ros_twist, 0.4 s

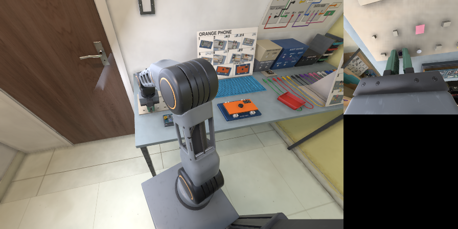R 483 15 26, 0 0 -100, -24 -97 0, 13. Base. Head -27 51. Camera 8 131 545, 56 -29 -77, -46 -89 0

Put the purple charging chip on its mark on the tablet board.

twist: {linear: {x: 0.000, y: 0.000, z: 0.000}, angular: {x: 0.00, y: 0.00, z: 0.00}}
gripper: {position: 0.006}
cmd_vel: {linear: {x: 0.000, y: 0.000}, angular: {z: 0.000}}
head: {pan: 0.00, tilt: 0.00}
